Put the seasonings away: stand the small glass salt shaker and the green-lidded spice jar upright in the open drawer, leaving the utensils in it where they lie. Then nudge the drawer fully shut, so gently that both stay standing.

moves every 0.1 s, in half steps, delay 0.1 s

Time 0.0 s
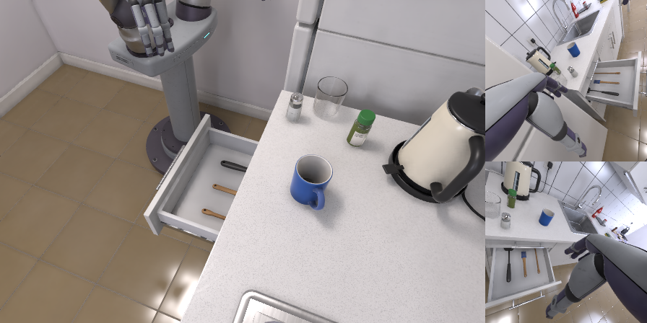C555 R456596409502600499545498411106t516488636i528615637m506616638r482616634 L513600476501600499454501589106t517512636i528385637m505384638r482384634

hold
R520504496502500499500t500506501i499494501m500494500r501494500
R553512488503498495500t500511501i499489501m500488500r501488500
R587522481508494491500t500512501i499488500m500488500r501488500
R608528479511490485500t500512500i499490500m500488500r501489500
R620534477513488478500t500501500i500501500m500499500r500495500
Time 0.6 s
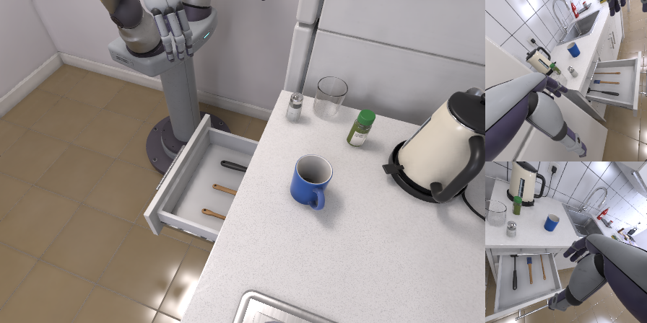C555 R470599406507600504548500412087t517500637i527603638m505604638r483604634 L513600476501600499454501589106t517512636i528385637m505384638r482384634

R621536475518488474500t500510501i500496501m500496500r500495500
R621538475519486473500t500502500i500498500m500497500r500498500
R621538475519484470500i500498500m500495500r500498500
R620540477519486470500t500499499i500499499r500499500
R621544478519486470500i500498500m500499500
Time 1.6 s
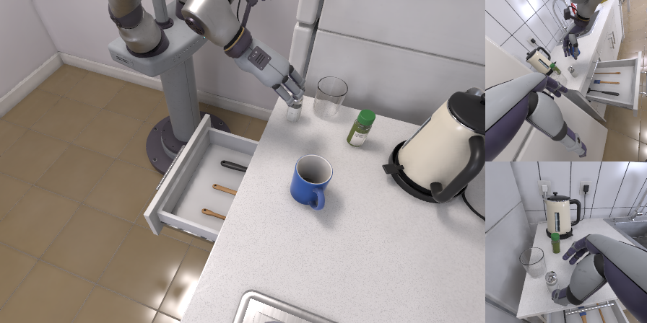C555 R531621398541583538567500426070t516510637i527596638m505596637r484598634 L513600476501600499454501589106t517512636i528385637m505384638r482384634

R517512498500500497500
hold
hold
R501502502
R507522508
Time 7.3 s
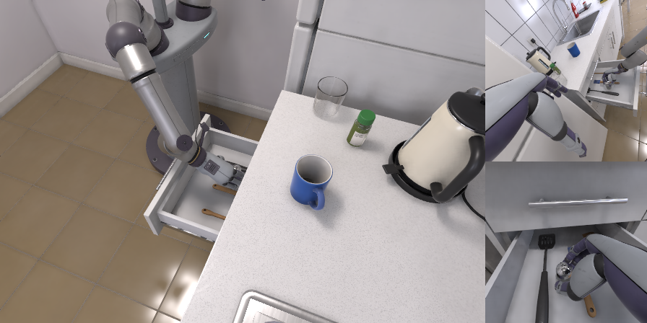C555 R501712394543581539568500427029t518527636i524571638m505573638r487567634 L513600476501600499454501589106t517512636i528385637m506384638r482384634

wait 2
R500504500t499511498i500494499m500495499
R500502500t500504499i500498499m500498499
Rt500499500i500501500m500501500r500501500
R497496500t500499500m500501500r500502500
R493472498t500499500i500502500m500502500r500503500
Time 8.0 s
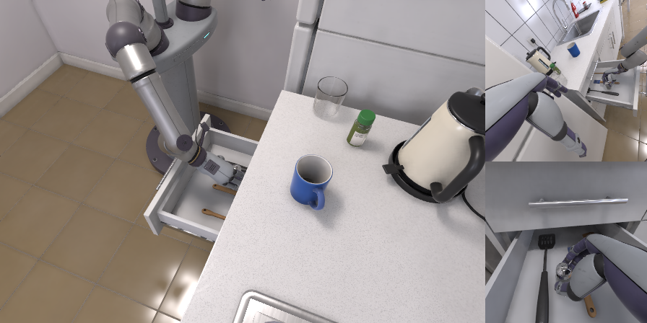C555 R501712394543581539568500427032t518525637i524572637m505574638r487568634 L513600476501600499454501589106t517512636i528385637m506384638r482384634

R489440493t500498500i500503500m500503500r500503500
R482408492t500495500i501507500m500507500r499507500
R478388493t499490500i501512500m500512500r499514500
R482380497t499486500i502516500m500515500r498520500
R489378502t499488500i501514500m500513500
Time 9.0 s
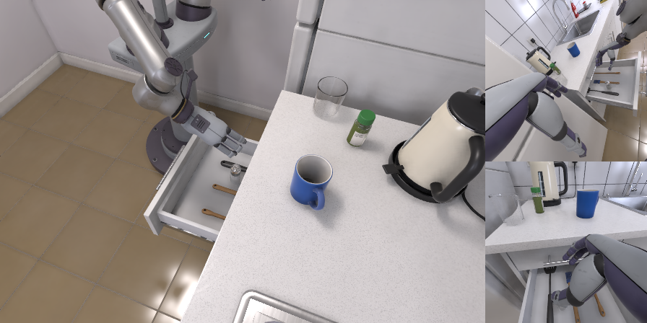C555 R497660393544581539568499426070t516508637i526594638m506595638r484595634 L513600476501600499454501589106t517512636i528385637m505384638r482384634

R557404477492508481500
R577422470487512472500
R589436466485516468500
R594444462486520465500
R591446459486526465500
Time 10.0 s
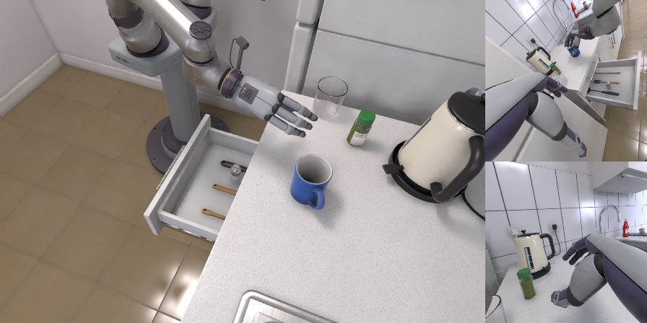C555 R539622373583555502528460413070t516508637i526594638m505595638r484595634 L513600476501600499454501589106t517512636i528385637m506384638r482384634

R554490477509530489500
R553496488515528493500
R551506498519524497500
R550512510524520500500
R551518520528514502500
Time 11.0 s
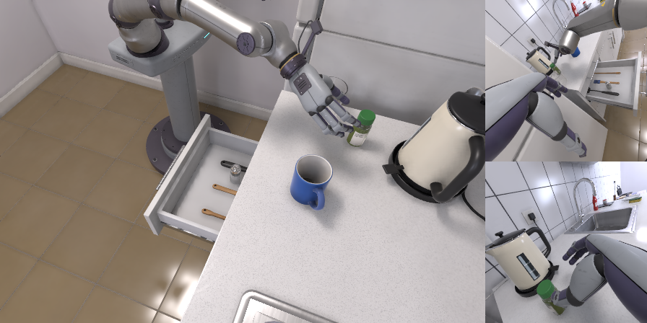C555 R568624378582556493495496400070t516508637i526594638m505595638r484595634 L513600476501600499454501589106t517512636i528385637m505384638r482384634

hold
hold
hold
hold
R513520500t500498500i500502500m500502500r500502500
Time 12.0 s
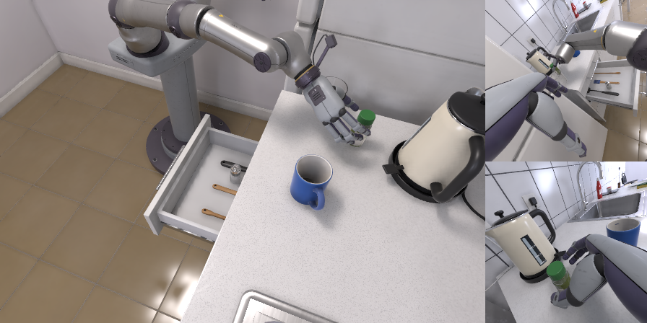C555 R579635382582557498497501400074t516506637i527596638m505596638r484597634 L513600476501600499454501589106t517512636i528385637m506384638r482384634

R514520498
R506506500
hold
hold
R500502500t500504500i500496500m500497500r500498500
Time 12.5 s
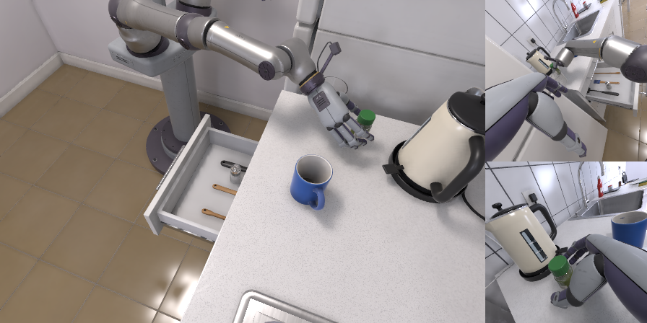C555 R581639381582557497496500400074t516506637i527596638m506596638r484597634 L513600476501600499454501589106t517512636i528385637m506384638r482384634

Rt500509500i499491500m500492500r501492500
R500504500t500513500i499487500m500488500r501488500
Rt500512500i499488500m500488500r501488500
R502502499t500510500i499488500m500487500r501488500
R502502499t500509500i499489500m500487500r501488500
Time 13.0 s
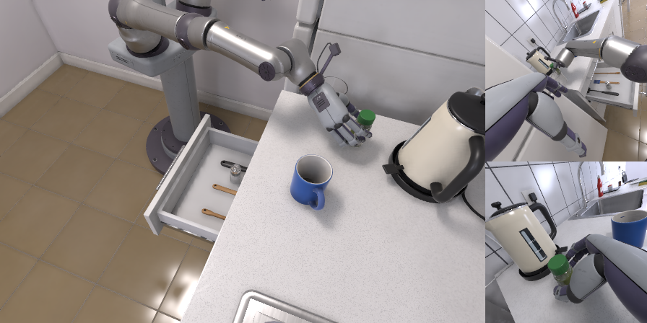C555 R582639381582557497496500400043t516521637i525580638m506581638r485582634 L513600476501600499454501589106t517512636i528385637m505384638r482384634

Rt500509500i499489500m500487500r501487500
Rt500501500i500500499m500500499r500495500
Rt501508498i500499499m500500498
R500498503t501515496i500496498m500499497
R494480505t501515496i499493498m500496498
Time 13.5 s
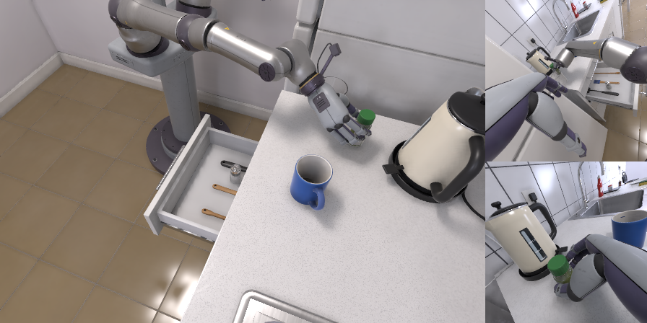C555 R582639381582557497496500400038t517523637i525576638m505577638r486573634 L513600476501600499454501589106t517512636i528385637m505384638r482384634

R488458508t500515497i499490498m500493498r500498500
R487442509r500496499
R488446510
R492466507i499492498r500496499
R496488501
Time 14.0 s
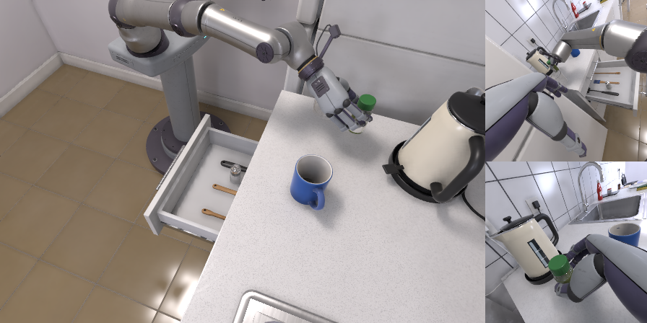C555 R579628384582557497496500400036t516523636i525575638m505577637r486571634 L513600476501600499454501589106t517512636i528385637m505384638r482384634

hold
hold
R469488495500504500500
R434476491500508500500
R407470487500510500500
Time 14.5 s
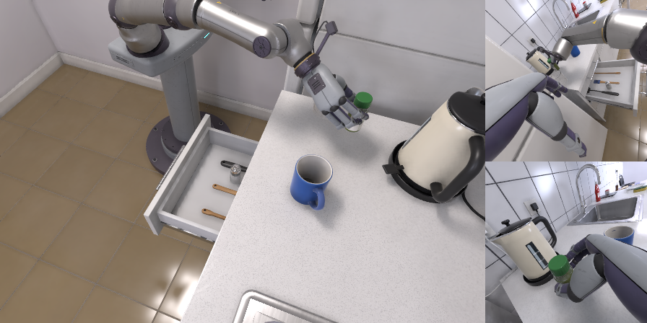C555 R572625382582556494493500400036t516523637i525575637m506576637r486571634 L513600476501600499454501589106t517512636i528385637m506384638r482384634

R398480485501514502500
R393484483500516500500
R392490482501518502500
R396496484501520502500
R402502487501520502500
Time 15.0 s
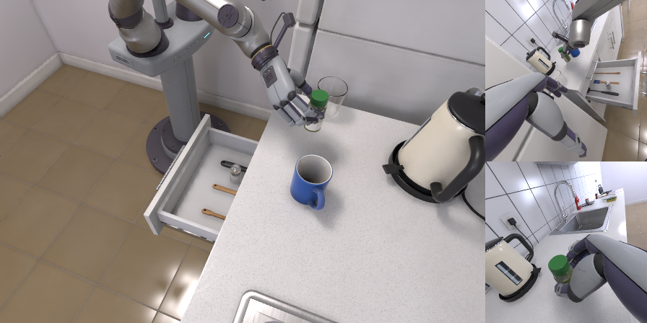C555 R546622377581556483480501402036t516523637i525575637m506576637r486571634 L513600476501600499454501589106t517512636i528385637m505384638r482384634

R402506490501520502500
R399512489500522503500
R401518492500524503500
R403526494501526502500
R408536497500524500500
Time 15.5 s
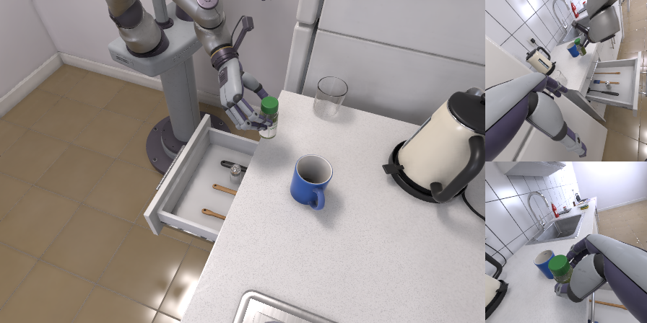C555 R519625373576556468461501408036t516523637i525575637m506576637r486571634 L513600476501600499454501589106t517512636i528385637m505384638r482384634

R416550498501524502500
R426568500501524502500
R436580502500524503500
R446600504500524503500
R457616505500524500500
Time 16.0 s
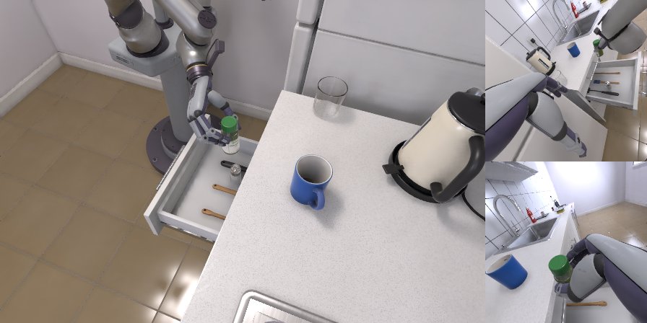C555 R498642372567556452442501419036t516523637i525575637m506576637r486571634 L513600476501600499454501589106t517512636i528385637m506384638r482384634

R470622505500524500500
R477624504500522503500
R484624500500518503500
R490624498500514500500
R496618501
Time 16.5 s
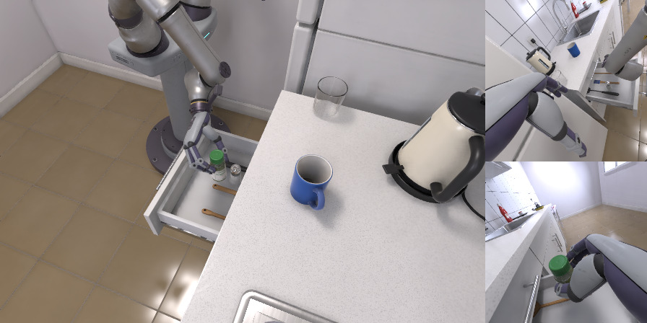C555 R490675372557557441428501431036t516523637i525575637m506576637r486571634 L513600476501600499454501589106t517512636i528385637m505384638r482384634

R497612503
R496596501
R498584501
R498570501
R500556503
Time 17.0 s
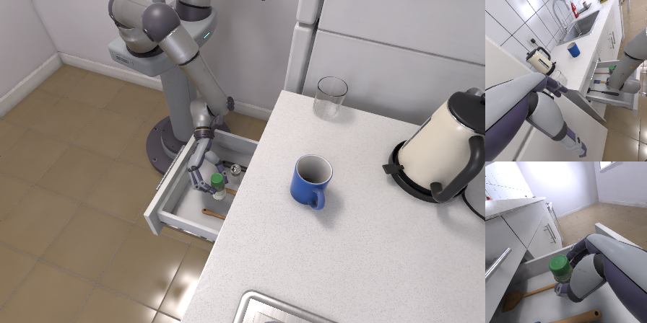C555 R490704372557556440427501432036t516523637i525575637m505576637r486571634 L513600476501600499454501589106t517512636i528385637m505384638r482384634

R500544503
R500532500t501516497i500493499m500495500
R500518500
hold
hold
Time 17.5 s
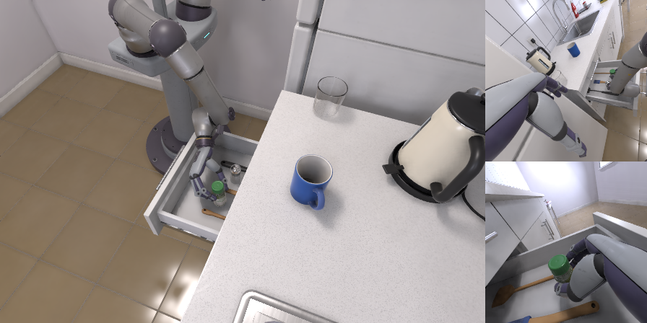C555 R490711372556556440427500432036t517524637i525575638m506577639r486571634 L513600476501600499454501589106t517512636i528385637m506384638r482384634

R498502501t500511498i500494499m500496499r500498499
Rt500504499i500498499m500499499r500499500
R498500501t500499500i500501500m500501500r500501500
R498494504t500499500i500501500m500502500r500502500
R489472509497500497500t500499500i500502500m500502500r500502500
R476444515495498494500t500498500i500502500m500502500r500503500
R454420521492494491500t500495500i501507500m500506500r499507500
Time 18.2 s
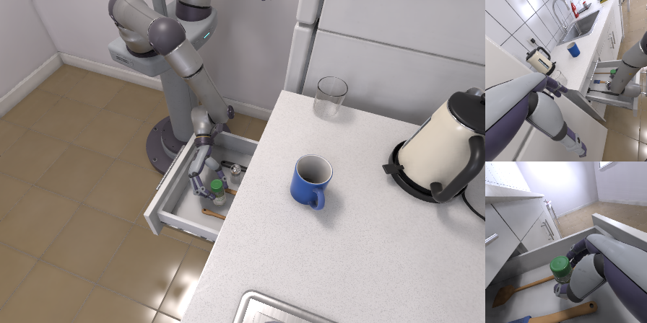C555 R489709373557556439427501432040t517522637i525577638m505579639r486572634 L513600476501600499454501589106t517512636i528385637m506384638r482384634

R436406523488492486500t500490500i501511500m500511499r499512500
R416410519486492483500t499489500i501513500m500512499r498517500
R401424514483490480500t499493500r499513500
R386440508482490479500r499508500
R379456503482490479500i500501500
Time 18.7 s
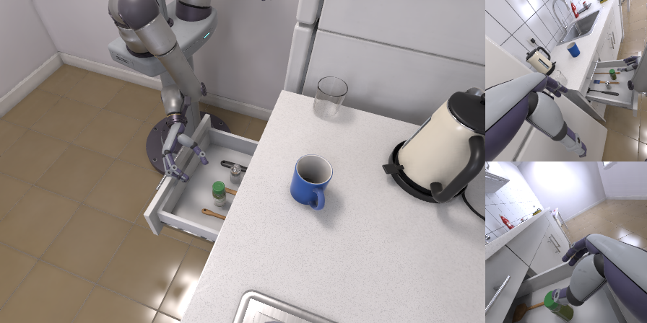C555 R469685378568541439432502427065t517510637i526591638m506592638r485590634 L513600476501600499454501589106t517512636i528385637m505384638r482384634

R383490492482490482500
R389528482486490483500
R406568470488492486500
R421592463490496488500
R438598461
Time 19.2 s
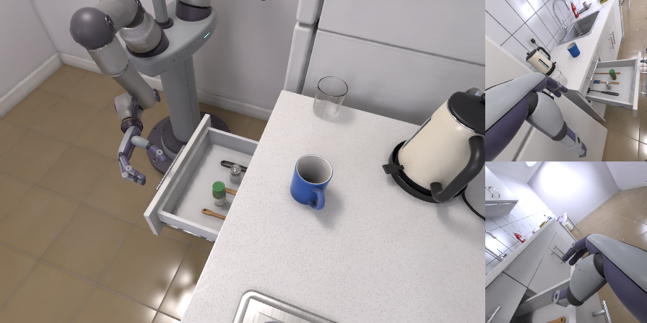C555 R438688374579519441440502420067t516510637i526592638m506593638r484593634 L513600476501600499454501589106t517512636i528385637m506384638r482384634

R456590464
R477576467
R489558472
R497532484
hold
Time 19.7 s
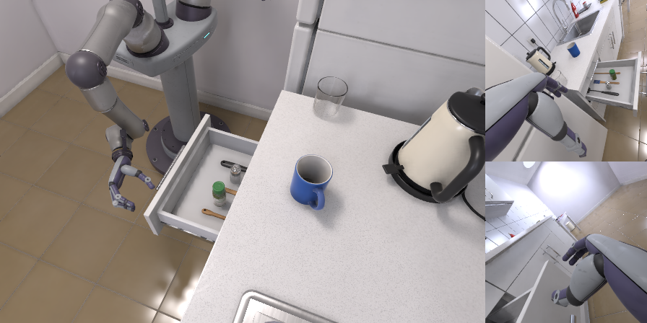C555 R430707366580516442441502420066t516510637i526592638m505593638r484593634 L513600476501600499454501589106t517512636i528385637m505384638r482384634

R499500498
hold
hold
hold
R522500492t500506500i499495500m500495500r500495500
R541500486t500512500i499489500m500489500r501489500
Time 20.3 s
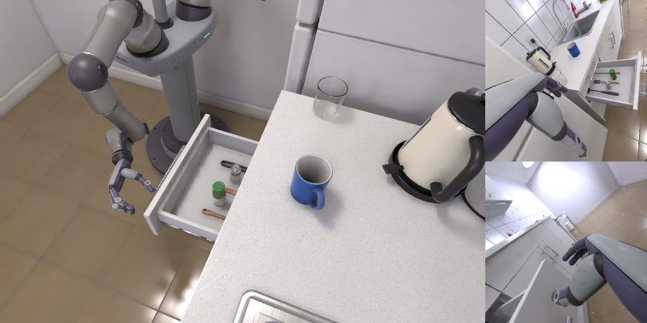C555 R429708365579517441440502420066t516510637i526592638m505593638r484593634 L513600476501600499454501589106t517512636i528385637m505384638r482384634

R542500485t500512500i499488500m500488500r501488500
R532500488t500511500i499488500m500488500r501488500
R529502488t500510500i499487500m500488500r501487500
R536502487t501509500i499487500m500488500r501487500
R544500484t501509500i499487500m500488500r501487500
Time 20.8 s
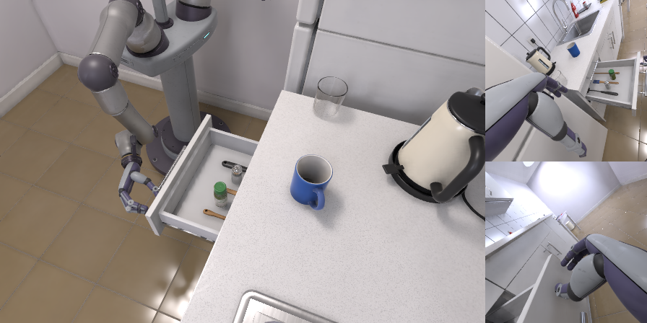C555 R438708362579517441440502420034t516525637i525575638m506576638r486576634 L513600476501600499454501589106t517512636i528385637m506384638r482384634

R551498480t501510500i499494500m500493500r501494500
R562498474t501510500i500495499m500495500r500495499
R573500469t501500500i500497499m500499500
R579500469t502503498i499494498m500496499r500498500
R580500471t502508497i499492498m500494498
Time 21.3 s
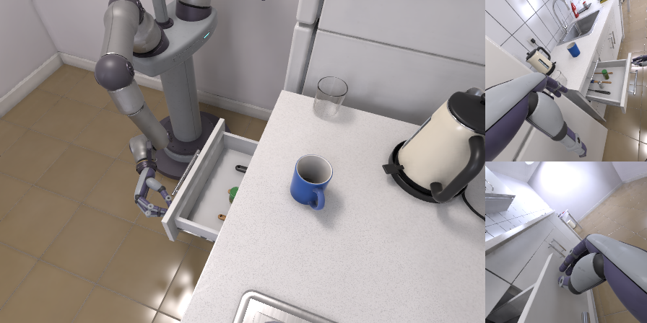C555 R453709356579517441440502420008t516539636i523562638m505564638r487563634 L513600476501600499454501589106t517512636i528385637m505384638r482384634

R582500472t502511496i499492497m500494498
R582500472
R580500471
R579500469
R580500468
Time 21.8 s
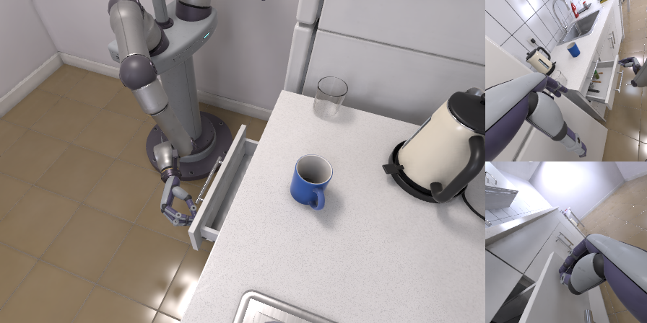C555 R476709348579516441440502420000t516546633i523557636m505558636r487562634 L513600476501600499454501589106t517512636i528385637m505384638r482384634

R579498466
R578496468
R573496472
R566498475
R558500479
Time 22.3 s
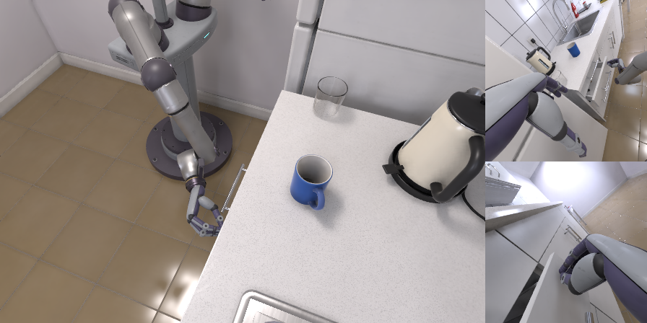C555 R494708340579516441440502420000t516547633i523557636m505558636r487562634 L513600476501600499454501589106t517512636i528385637m505384638r482384634

R548500482
R541498486t502503500
R531500490
R522500492t502503500
R516502494500500500500t500493503i500505502m500504502
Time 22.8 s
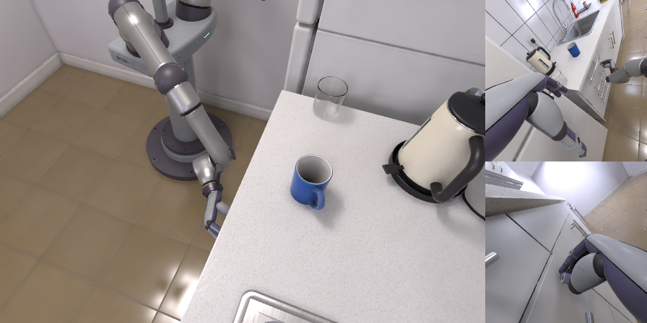C555 R507708336579516441440502420000t516547633i523557636m505558636r487562634 L513600476501600499454501589106t517512636i528385637m505384638r482384634

R512500495t501498502i500502501m500502501
R509500498t501503500i500498499m500500501
Rt501506498i500494498m500498499
R507500496t500494503i500502501m500502501
Rt500491504
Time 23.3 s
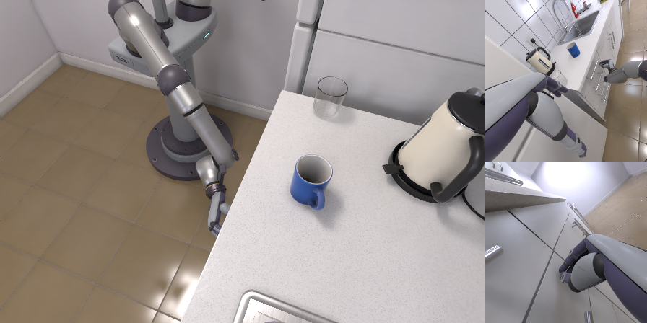C555 R509708335579516441440502420000t516549634i523559637m505559637r487562634 L513600476501600499454501589106t517512636i528385637m505384638r482384634

R500500500t501485504i501506501m500506501r500504500
R478496508t501478503i501510500m500510500r499509500
R449492520t501470502i501514500m500513500r499512500
R430490523t500477500i502516500m500513500r499514500
R429490524t500489499i501514500m500514500r499510500
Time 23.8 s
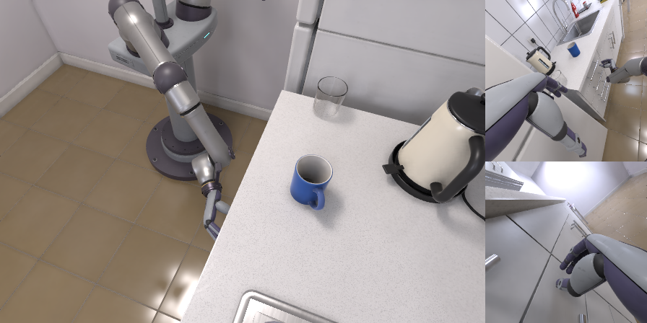C555 R504707337579517441440502420027t517527638i524571638m506570638r486571634 L513600476501600499453501589106t517512636i528385637m506384638r482384634

R439490524t500498500m500510500r499510500 L500500500
R449492520
R472494511
R490498503
hold
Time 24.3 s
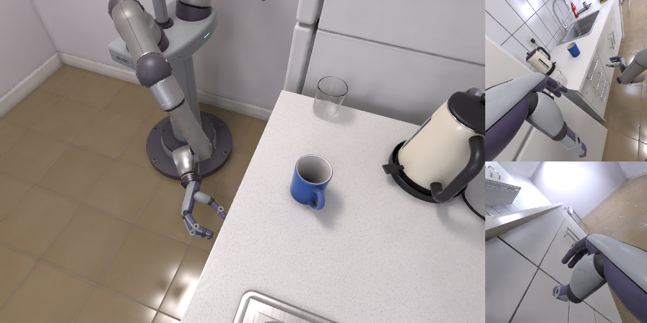C555 R489705343579516441440502420051t517518637i525584638m506585638r485585634 L513600476501600499454501589106t517512636i528385637m506384638r482384634

hold
hold
hold
R500500500
hold
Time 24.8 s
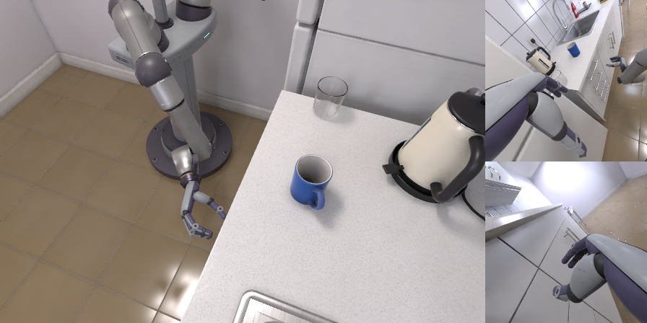C555 R489705343579516441440502420051t517518637i525584638m505585638r485585634 L513600476501600499454501589106t517512636i528385637m506384638r482384634

hold
hold
hold
hold
hold
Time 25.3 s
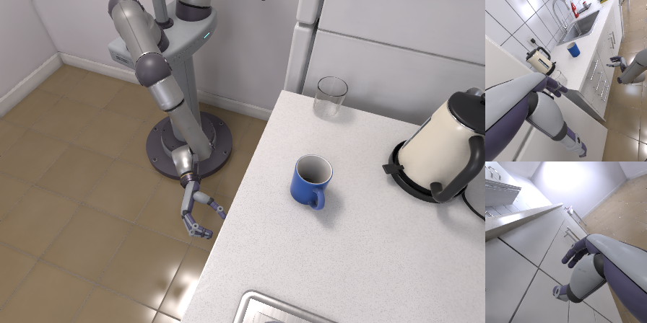C555 R489705343579516441440502420051t517518637i525584638m506585638r485585634 L513600476501600499454501589106t517512636i528385637m506384638r482384634

done
